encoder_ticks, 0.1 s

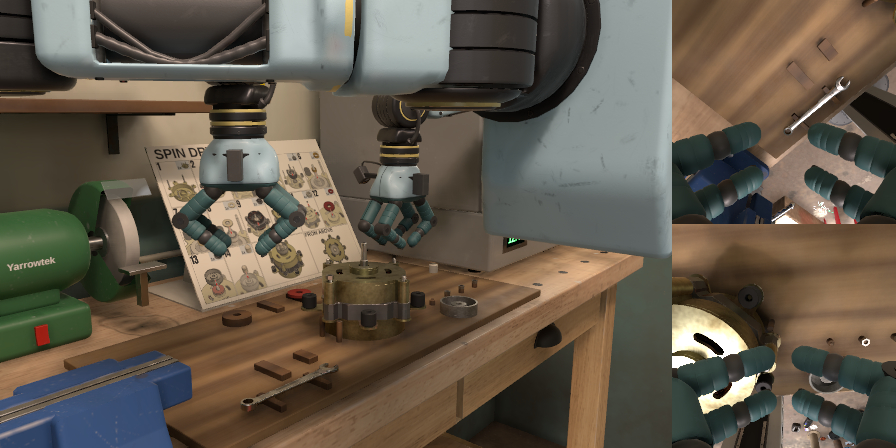R joints 95 50 -103 118 -92 80 -17, 409 -158 111, 1 1 -100, -8 -100 -1, 10, tips 19 -13 109, 19 13 109, -19 13 109, -19 -13 109. L joints 91 56 -89 127 -88 91 -64, 376 169 162, 0 0 -100, -71 -70 1, 29, tips 18 23 109, 19 -23 109, -19 -23 109, -19 23 109. Torso joints 765. Base. Camera -135 573 318, 67 -72 -18, -74 -68 0
3128,2613,876,3393,1003,2957,1851,10,19,-13,109,19,13,109,-19,13,109,-19,-13,109,3082,2686,1036,3491,1041,3082,1315,29,18,23,109,19,-23,109,-19,-23,109,-19,23,109,765,0,0,2048

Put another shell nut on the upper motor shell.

3111,2717,815,3409,951,2910,1749,10,19,-14,109,19,13,109,-19,13,109,-19,-13,110,3083,2685,1037,3491,1042,3084,1315,29,18,22,109,19,-23,109,-19,-23,109,-19,22,109,764,0,0,2048
